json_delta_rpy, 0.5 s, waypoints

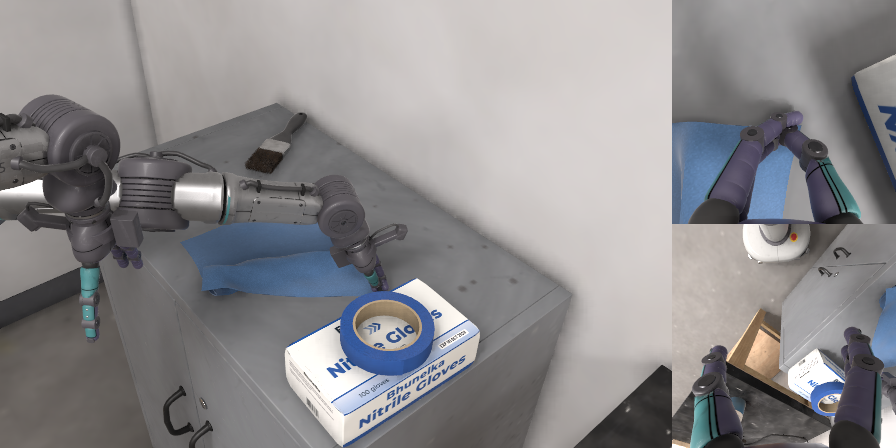R 274 28 218, 0 0 -100, 0 100 0, 83, tips 0 -50 96, 8 49 97, -8 49 97. L 530 286 13, 35 18 -92, 22 -97 -10, 0, tips 0 -10 92, 8 8 94, -8 4 94. Camera 533 -398 662, -8 78 -62, 99 10 1

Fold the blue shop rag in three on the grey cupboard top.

{"left": {"position": {"x": -3.8, "y": 11.9, "z": 27.2}, "thumb": {"thumb_x": 0.0, "thumb_y": 11.9, "thumb_z": 4.1}, "index": {"index_x": 0.0, "index_y": -9.0, "index_z": 3.0}, "middle": {"middle_x": 0.0, "middle_y": -6.1, "middle_z": 3.1}}}
